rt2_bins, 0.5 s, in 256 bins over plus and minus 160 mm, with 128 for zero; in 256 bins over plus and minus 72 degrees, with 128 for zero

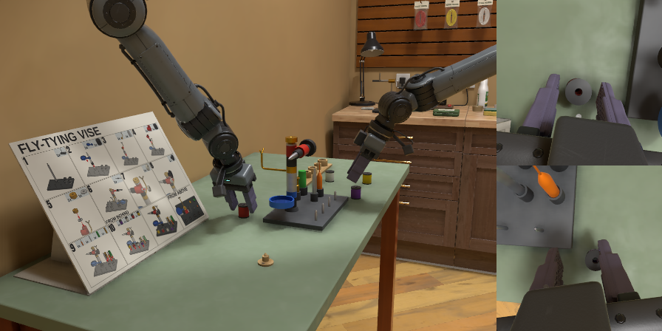R 276 -90 73, 25 41 -88, 85 -52 0, 42. L 266 232 32, 32 -35 -88, -73 -68 0, 44. Base. Camera -839 594 424, 92 -32 -24, -33 -94 -3

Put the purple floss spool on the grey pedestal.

0 132 113 100 126 129 123 142 128 128 128 128 128 128 137 128 128 128
